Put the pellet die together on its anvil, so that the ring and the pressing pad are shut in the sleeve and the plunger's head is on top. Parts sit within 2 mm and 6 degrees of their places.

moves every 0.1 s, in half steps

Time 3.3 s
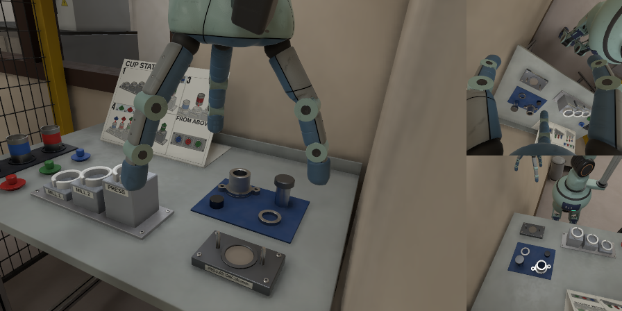C523 R498521308500600500407500536142t500418647i571541647m429541647e415437299

Rt500501500i499500500m501500500
R502506505500498500500t500512500i490494500m510494500
R503512515500496500500
R508520524500494500500t500510499i491495499m509495499
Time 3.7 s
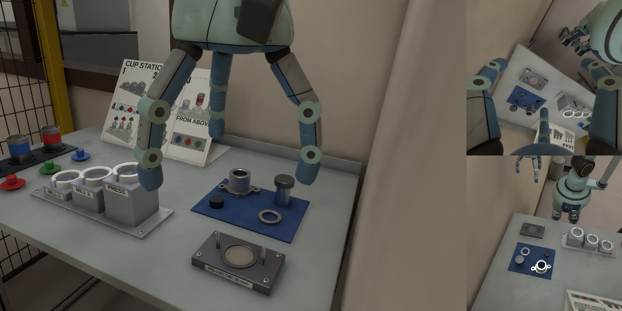C523 R499522310500600500406500535128t500428647i562536647m438536647e416437299

R509524530500494500500t500507499i491495499m509495499
R511528535500492500500t500506500i490495500m510495500
R513534540500490500500t500505500i490494500m510494500
R513538545500488500500t500506500i490494500m510494500
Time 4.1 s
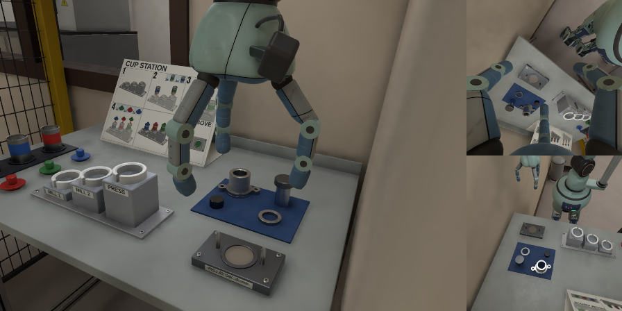C523 R502530319500600499404500528103t500437647i550529647m450529647e421437301

R514540548503488499500t500507500i496497500m504497500
R515542549503488499500t500508500i496497500m504497500
R515542549501488498500t500509500
R514544550500488500500t500500501i494497500m506497500
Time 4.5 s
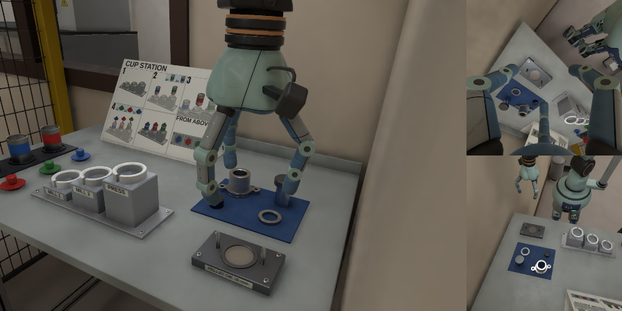C523 R505539330500600500402500518088t500447647i545526647m455526647e429439304

R516544551500488500500t500508500i482490498m518490498
R517544549503488499500t500502500i500501500m500501500
R514542548503486499500t500500499i503502500m497502500
R513540545501488498500t500499500i509505501m491505501
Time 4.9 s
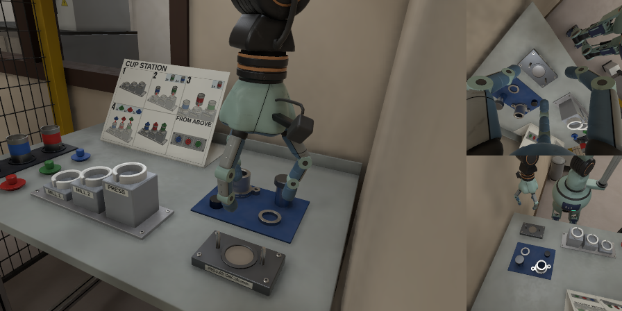C523 R508549341500600500400500508082t500448647i541524647m459524647e438443310

R513538545501488498500
R513534540500490500500
R513532536502492501500
R509526530503492499500
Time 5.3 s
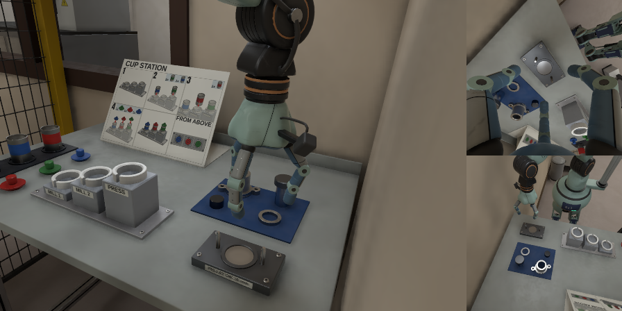C523 R511556349500600500400500501086t500449647i544525647m456525647e445447315

R508520524501494498500
R505512516500496500500
R503506508
hold
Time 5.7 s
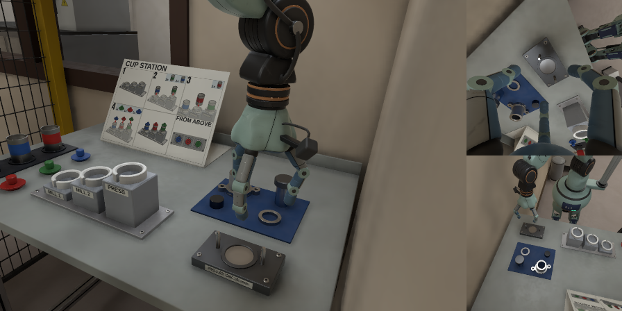C523 R512559352500600500400500498086t500449647i544525647m456525647e448449318

R498500499
Rt500501500i499500500m501500500
R502502505t500505500i496498500m504498500
R505504516
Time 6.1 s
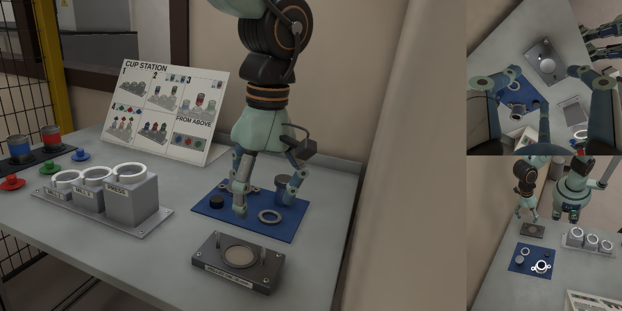C523 R512559353500600500400500499081t500452647i542525647m458525647e448449318

R509508527500498500500t500505500i496498500m504498500
R512510533t500501500i499499500m501499500
R514512539t500508499i490494498m510494498
R514514546501498498500t500501500i499499500m501499500
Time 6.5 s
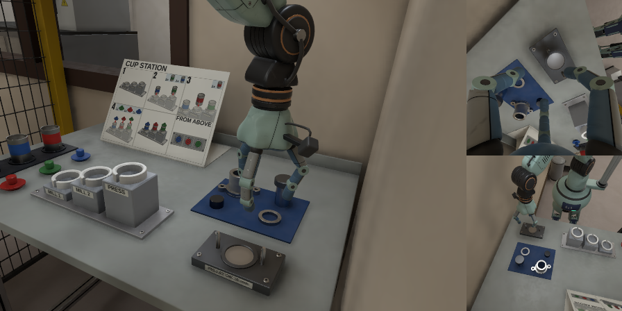C523 R515561361500600500400500497068t500458646i536521646m464521646e451452322

R515516549t500508498i491494498m509494498
R516520551500498500500t500498500i502501500m498501500
R516522551500496500500
R516524551i504503501m496503501
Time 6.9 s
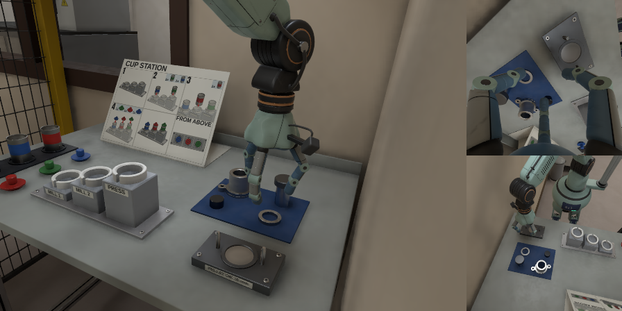C523 R518565371500600499400500495066t500458646i535520646m465520646e456458328

R516526551503498499500
R515530549502498501500
R514532546500498500500
R514532543501498498500
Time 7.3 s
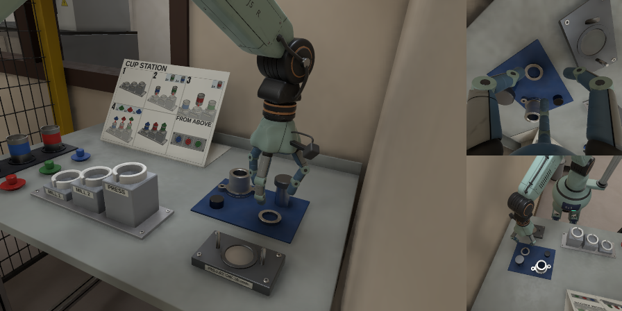C523 R522572383500600499400500494071t500457646i537522647m463522647e462467335

R512530538
R510530532501498498500
R508526524
R506522519502498501500
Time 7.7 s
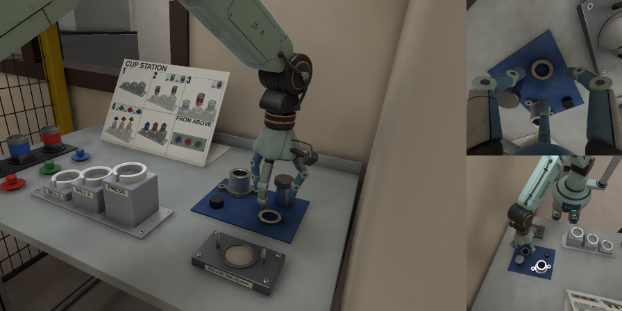C523 R524579389500600500400500492071t500457646i537522647m463522647e465474340

R503514511
hold
R500502500
hold
Rt500501500i499499500m501499500
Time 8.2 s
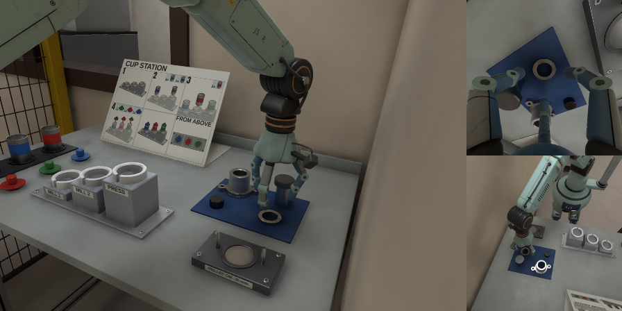C523 R524580390500600500400500492071t500457646i537522647m463522647e466475341

R500506500t500503500i496497499m504497499
R500514500t500511498i486492497m514492497
R500524500t500504499i495497499m505497499
R500532500t500512498i487492497m513492497
